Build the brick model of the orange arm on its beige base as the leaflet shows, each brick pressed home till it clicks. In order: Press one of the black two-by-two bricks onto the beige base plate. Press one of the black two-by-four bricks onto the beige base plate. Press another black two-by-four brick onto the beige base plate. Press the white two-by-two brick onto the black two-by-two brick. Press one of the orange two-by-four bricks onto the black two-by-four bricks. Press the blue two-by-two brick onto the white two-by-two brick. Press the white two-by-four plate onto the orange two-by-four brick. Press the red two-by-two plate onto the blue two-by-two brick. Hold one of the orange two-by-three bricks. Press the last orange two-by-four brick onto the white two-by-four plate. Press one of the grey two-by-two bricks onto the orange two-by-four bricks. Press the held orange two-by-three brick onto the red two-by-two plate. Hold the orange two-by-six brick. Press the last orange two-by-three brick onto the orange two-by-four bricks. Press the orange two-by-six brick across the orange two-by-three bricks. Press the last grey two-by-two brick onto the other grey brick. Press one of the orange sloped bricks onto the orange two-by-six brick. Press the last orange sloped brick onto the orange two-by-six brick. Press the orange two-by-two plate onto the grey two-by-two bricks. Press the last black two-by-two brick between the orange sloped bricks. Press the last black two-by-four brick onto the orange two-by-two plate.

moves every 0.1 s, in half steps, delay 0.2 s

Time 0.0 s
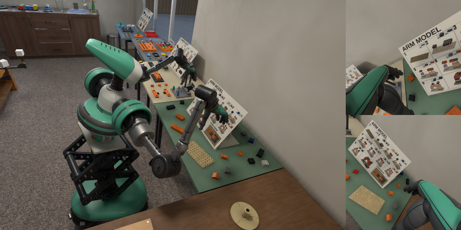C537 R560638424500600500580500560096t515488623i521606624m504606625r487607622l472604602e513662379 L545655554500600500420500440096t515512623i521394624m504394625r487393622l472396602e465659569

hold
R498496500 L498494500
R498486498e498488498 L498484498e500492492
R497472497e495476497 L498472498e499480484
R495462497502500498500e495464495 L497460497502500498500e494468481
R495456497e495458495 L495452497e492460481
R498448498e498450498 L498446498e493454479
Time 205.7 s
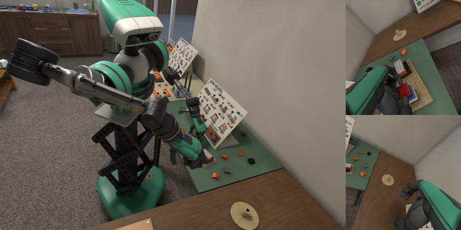C537 R524622352500600500600500498050t515514624i524579625m507579625r490541566l479539559e420558370 L556702463491599495439498579016t517475607i518433608m506455564r490458557l478459552e517656565

L500500500497500505500
L500500500
L500502500498500502500
L500504500
L500504500
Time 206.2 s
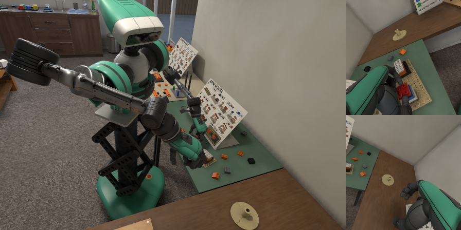C537 R524622352500600500600500498050t515514624i524579625m507579625r490541566l479539559e420558370 L556702463488599493439498579016t517475607i518433608m506455564r490458557l478459552e517655565

hold
L500504500
L500504500
L500504500
L500504498
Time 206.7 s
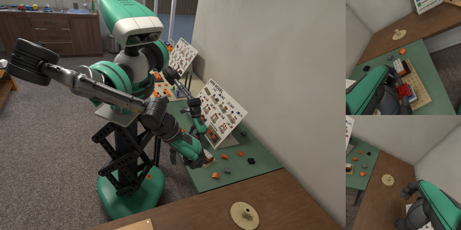C537 R524622352500600500600500498050t515514624i524579625m507579625r490541566l479539559e420558370 L556704463488599493439498579016t517475607i518433608m506455564r490458557l478459552e517656565

Lt499497498i500504499
L498504498
L500506500
L500506502
L500506502
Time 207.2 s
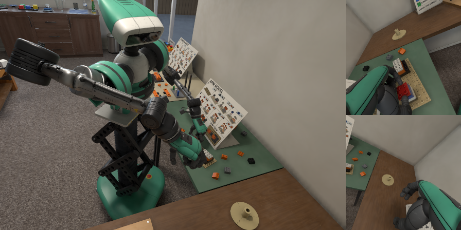C537 R524622352500600500600500498050t515514624i524579625m507579625r490541566l479539559e420558370 L556704463488599493439498579016t517475606i517433608m506455564r490458557l478459552e517656565

L500508500
L500508500
L500508500
L500510502
L500500500
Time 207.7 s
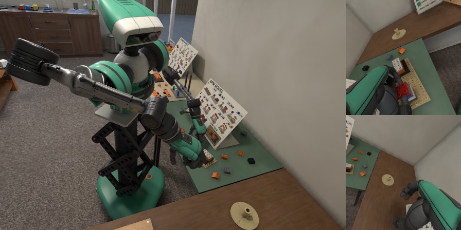C537 R524622352500600500600500498050t515514624i524579625m507579625r490541566l479539559e420558370 L556705463488599493439498579016t517474606i517432608m506455564r490458557l478459552e517656565

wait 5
Lt499499499
L500502502t500499500i501502500
Lt500501500i500499500
hold
Lt499502500i499498500
Lt499503500i499498500
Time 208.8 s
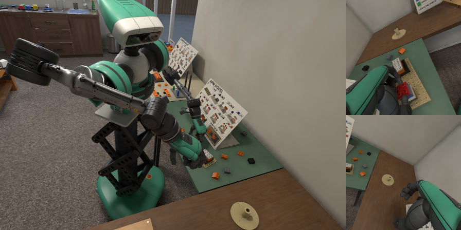C537 R524622352500600500600500498050t515514624i524579625m507579625r490541566l479539559e420558370 L556705463488599493439498579017t517475606i517431608m506455564r490458557l478459552e517656565

Lt499504500i499496500
L500498500t499507501i499492500m500501504r500501504l500500502
Li500494500m500501507l500500503
Lt501503501i500497500m500501507l500500503
Lt501501500m500500505r500500502l501502505
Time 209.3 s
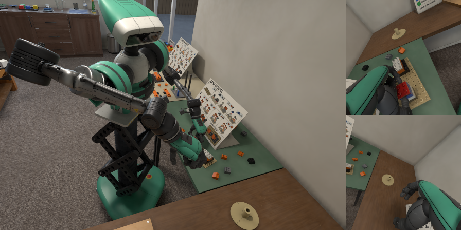C537 R524622352500600500600500498050t515514624i524579625m507579625r490541566l479539559e420558370 L556705463488599493439498579028t515482607i516423608m506456568r490459560l478459554e517656565

Lm500500503r500500502l501502503
Ll501501503
Lr500500502
hold
Lr500500502
L500496500
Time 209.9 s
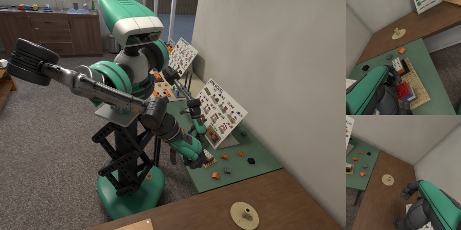C537 R524622352500600500600500498050t515514624i524579625m507579625r490541566l479539559e420558370 L556705463488599493439498579029t516483607i516423608m506457574r490459564l479461559e517656565

L500490500r500501501
L498480500500500498500
L498472500499500496500r500501501
L500468500496500493500
L502466502492500490500
L502472502491500488500
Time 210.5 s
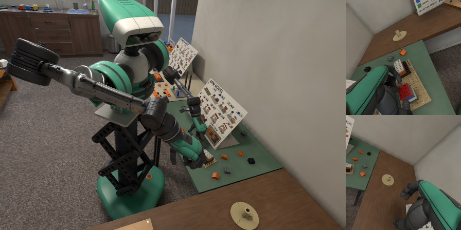C537 R524622352500600500600500498050t515514624i524579625m507579625r490541566l479539559e420558370 L556699463491599492439501579029t516483607i516423608m506457574r491460566l479461559e517655566

L500480502492500490500
L498488502494498493500
hold
hold
hold
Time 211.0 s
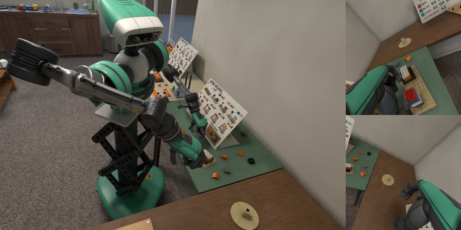C537 R524622352500600500600500498050t515514624i524579625m507579625r490541566l479539559e420558370 L556694463499599486439510578029t516483607i516423608m506457574r491460566l479461559e515653570

Lt507496502i499495502m500500503
Lt532481503i500476507m499497521r500503508l500501503
Lt548461494i504455502m497463549r497485541l499499519
Lt544444479i507449492m497409537r494437552l490473542
Lt517438468i508461483m499401506r493403525l481429531
Lt491449471i507482488m501435482r496418493l480424506
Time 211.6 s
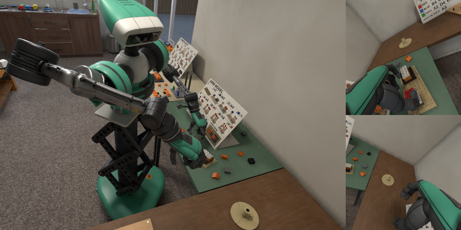C537 R524622352500600500600500498050t515514624i524579625m507579625r490541566l479539559e420558370 L556694463499599486438510578030t558457607i518386614m504438616r489456596l479462573e515653570

Lt487472482i505493493l487449484
Lt489490495i500504504m501499499r500490492l498482487
Lt496508508i493528521m500526514r500512508l501497498
Lt492523514i491562529m500578509r502556516l505527515
Lt482537512i494579519m501593476r506590488l513567506
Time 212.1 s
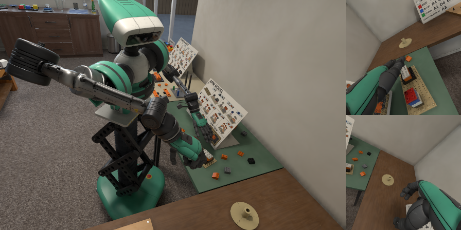C537 R524622352500600500600500498050t515514624i524579625m507579625r490541566l479539559e420558370 L556694463499599486438510578021t558399577i523367608m504361614r483365607l459381588e515653570

Lt470543500i498560505m502567451r506577455l517574475
Lt474535495r506537453l511548458
Lt483520494i500508498l507514470
Lt493508498i500503499m500501495r500501493l503501488
Lt498503497i500503499r500500494l501500495
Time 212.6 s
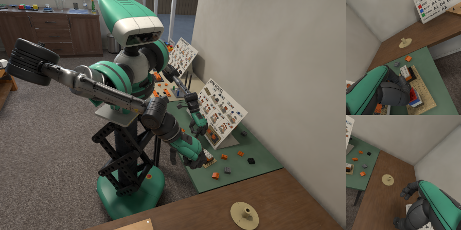C537 R524622352500600500600500498050t515514624i524579625m507579625r490541566l479539559e420558370 L556694463499599486438510578000t526452584i517447626m506456576r490460572l477462565e515653570

L500502502t497503498i500504499l501499497
L498504502i500504499
L499506504i500502499
L499506504
L499506506
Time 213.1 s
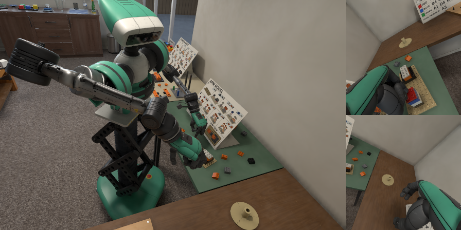C537 R524622352500600500600500498050t515514624i524579625m507579625r490541566l479539559e420558370 L556695464499599486438510578000t521456580i517452624m506456574r490460566l478461560e515653570

L497506507
L497506505i500498501
L498504502
L500504500
hold
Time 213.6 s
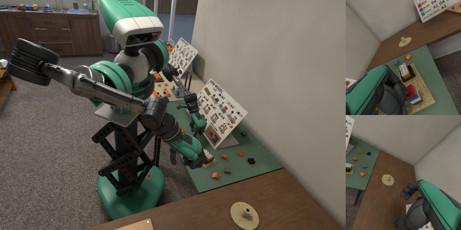C537 R524622352500600500600500498050t515514624i524579625m507579625r490541566l479539559e420558370 L556697465499599486438510578000t521456580i518454624m506456574r490460566l478461560e514652571

L500502500
L500504500
L500504500
L500504500
hold
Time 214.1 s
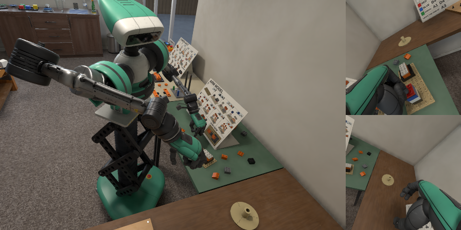C537 R524622352500600500600500498050t515514624i524579625m507579625r490541566l479539559e420558370 L556698465499599486438510578000t521456580i518452625m506456574r490460566l478461560e514653571

L500504500
L498504500
L498504500i499499500
L498506500
hold
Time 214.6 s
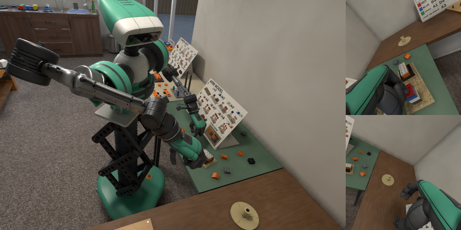C537 R524622352500600500600500498050t515514624i524579625m507579625r490541566l479539559e420558370 L556698465499599486439510578000t521456580i518452624m506456574r490460566l478461560e513653571

L498508502
hold
L500508502
L500510500i499497501
L500512502
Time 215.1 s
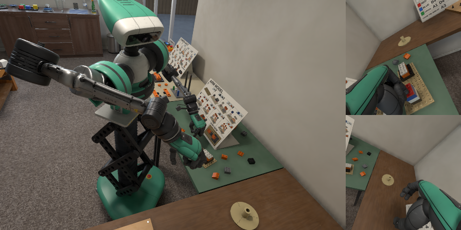C537 R524622352500600500600500498050t515514624i524579625m507579625r490541566l479539559e420558370 L556699465499599485439511578000t521456580i517454624m506456574r490460566l478461560e513653571

hold
L498514502i499495501
L500516500
L500518500
L498518502i499495502
